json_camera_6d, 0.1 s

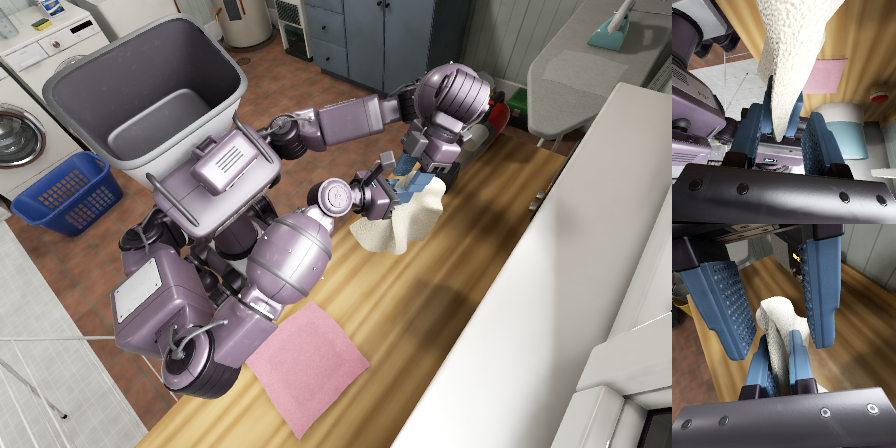R 142 -68 687, 89 -12 43, 38 72 -58, 12. L 146 -92 655, -36 70 62, 39 72 -58, 40. Camera 820, -11 -56 -82
{"right": {"position": [0.142, -0.068, 0.687], "rotation": [0.240, -0.684, -0.688, 0.382, 0.719, -0.581], "gripper": 0.012}, "left": {"position": [0.146, -0.092, 0.655], "rotation": [0.845, -0.034, 0.534, 0.394, 0.715, -0.577], "gripper": 0.040}}

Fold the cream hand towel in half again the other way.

{"right": {"position": [0.134, -0.060, 0.681], "rotation": [0.240, -0.684, -0.689, 0.382, 0.719, -0.581], "gripper": 0.009}, "left": {"position": [0.151, -0.102, 0.646], "rotation": [0.845, -0.034, 0.534, 0.394, 0.715, -0.578], "gripper": 0.040}}
